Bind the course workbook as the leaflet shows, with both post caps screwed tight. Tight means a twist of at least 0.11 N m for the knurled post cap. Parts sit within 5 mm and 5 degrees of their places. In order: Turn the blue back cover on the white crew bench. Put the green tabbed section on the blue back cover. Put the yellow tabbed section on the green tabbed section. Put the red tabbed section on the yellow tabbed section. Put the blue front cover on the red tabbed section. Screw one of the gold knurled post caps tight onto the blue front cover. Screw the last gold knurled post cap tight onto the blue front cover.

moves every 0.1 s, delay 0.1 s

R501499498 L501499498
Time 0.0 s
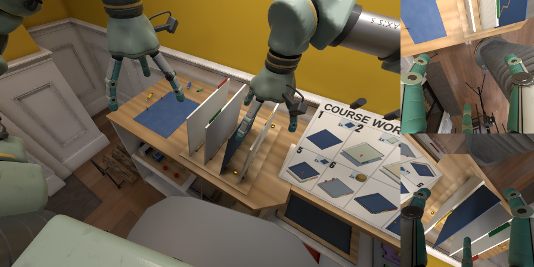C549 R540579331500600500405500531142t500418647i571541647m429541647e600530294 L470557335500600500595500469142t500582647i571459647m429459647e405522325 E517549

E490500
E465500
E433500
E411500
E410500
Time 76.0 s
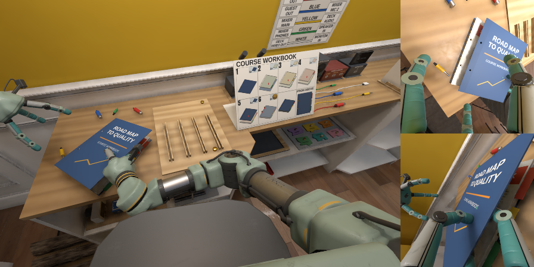C549 R423624336438523575520597486019t500504631i518517648m482516647e528607311 L371605352539591517581458541142t500582647i571459647m429459647e368555274 E491549

hold
hold
R491501506501500500500
R483504511501499499500
R481506512501499498500
R486508509
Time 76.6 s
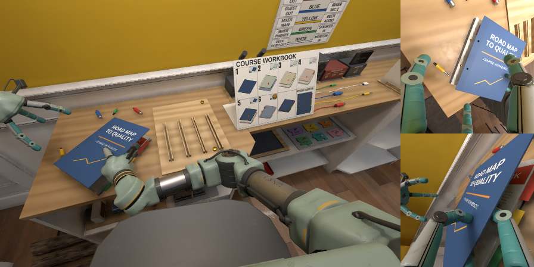C549 R420625338438523575521597487019t500504631i518517648m482516647e525606311 L370605352539591517581458541142t500582647i571459647m429459647e368555274 E491549

R493505505
hold
R500499499
hold
hold
hold
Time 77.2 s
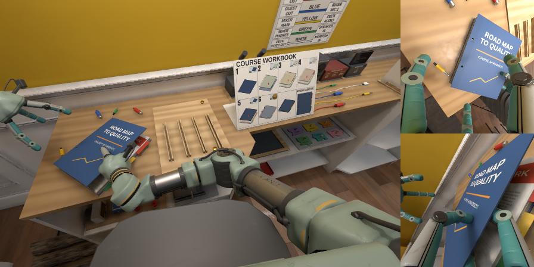C549 R417627340438524574522597487020t500504631i518517648m482516647e522605311 L371605352539591517581458541142t500582647i571459647m429459647e368555274 E491549

R501502499
R501505498
R501506498
R501505499
R502503501
R503503502
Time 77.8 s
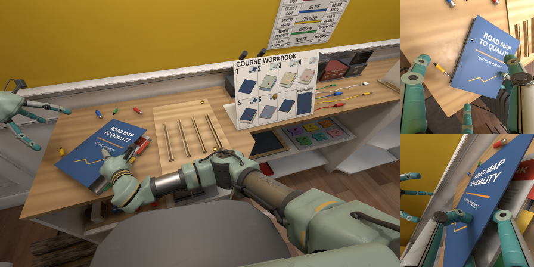C549 R417629340438524574522597487019t500503631i518517648m482516647e522606310 L371605352539591517581458541142t500582647i571459647m429459647e368555274 E491549

R502502502
R501502500
R500501498501500501500
R500502497501500502500
hold
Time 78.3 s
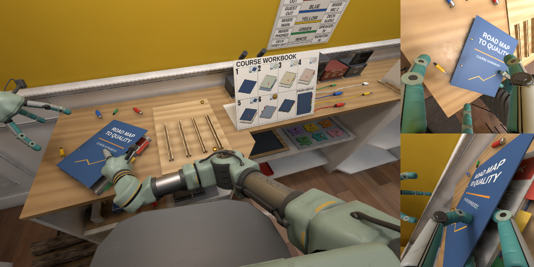C549 R417631340438524574522597487019t500504631i518517648m482516647e522606310 L371605352539591517581458541142t500582647i571459647m429459647e368555274 E491549

R501500498501500501500
hold
hold
hold
R501499499t500512489i500496500m500497500
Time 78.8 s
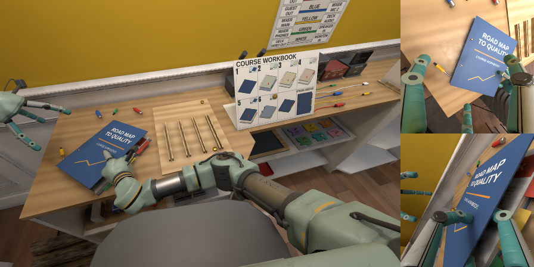C549 R417631340438523575521597488019t500504631i518517648m482516647e522607309 L371605352539591517581458541142t500582647i571459647m429459647e368555274 E491549

Rt500501498i500501500m500501500
Rt500500499i501501500m499501500
R502499499499500500500t500498499i503500500m498500500
R509502495494501498500t500497500i504500500m496500500
R517504490489501497500t500483509i508501500m492501500e511500505
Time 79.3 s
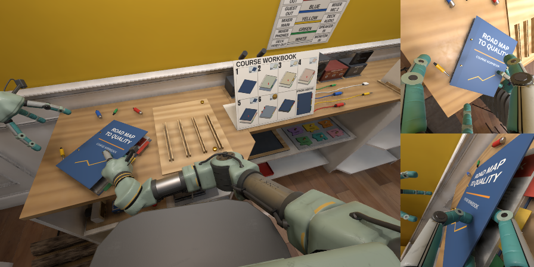C549 R417632340437523575521597488021t500502631i519519648m481519647e522607309 L371605352539591517581458541142t500582647i571459647m429459647e368555274 E491549

R524505485487501496500t500462516i500492498m499493499
R527504483488501496500t500437516i485485490m515485491
R528502484491501497500t500464510i470478480m530478480
R528500484493500497500t500497501i467479474m534479474
R528499484495500498500t500518497i479488484m521487483
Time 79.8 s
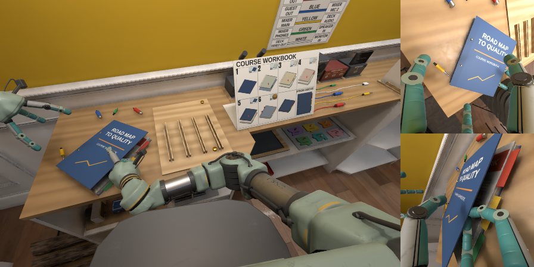C549 R426634334440537571525593473027t500448650i505502637m494503637e529609310 L371605352539591517581458541142t500582647i571459647m429459647e368555274 E491549

R528497484496500499500t500521494i486495492m515495491
R521487487t500497500i521515513m480515512
R513474492t500507499i521516512
R506464497m481514509
R502462499i508509503m492509503
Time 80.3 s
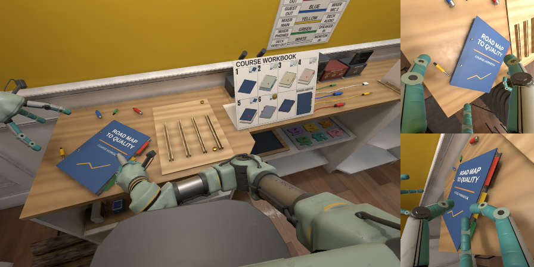C549 R434630329440541569526591469034t500466647i520508645m480508645e536612310 L370605352539591517581458541142t500582647i571459647m429459647e368555274 E491549

R501471500t500503500i502505501m498505501
hold
R501493499
hold
hold
